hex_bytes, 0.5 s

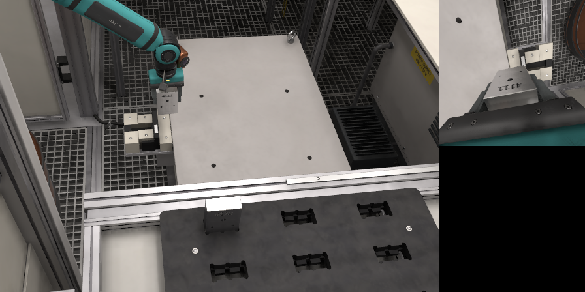R -110 1178 1195, 0 100 0, -98 0 -19, 72. Camera 1795, 5 76 64, 100 -6 0

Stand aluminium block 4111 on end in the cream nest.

708B7E9FE80B80384F6FC
